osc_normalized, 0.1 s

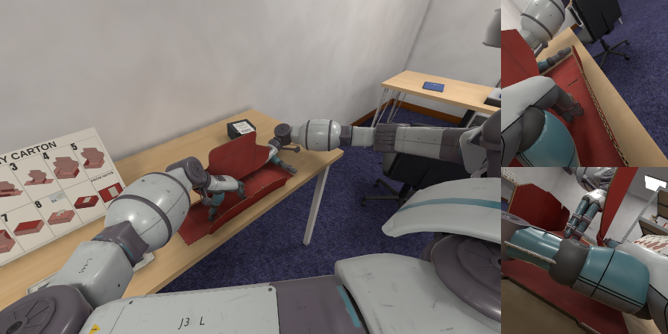R 756 -61 773, -7 48 -87, -9 87 49, 119, tips 155 7 42, 36 185 109, 6 190 126. L 650 165 839, 4 -3 -100, -7 100 -3, 119, tips 20 14 151, 30 -130 154, 7 -131 154. Base. Camera 144 453 1480, 62 -48 -62, -62 -78 -1

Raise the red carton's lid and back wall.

[0.000, 0.000, 0.000, 0.000, 0.000, 0.000, -1.00, 0.000, 0.000, 0.000, 0.001, -0.010, 0.006, 0.000, 0.000, 0.000, 0.000, 0.000, 0.000, 0.000, 0.000, 0.000, -0.84, 0.000, 0.000, 0.000, 0.000, 0.000, 0.000, 0.000, 0.000, 0.000, 0.000, 0.000, 0.000]
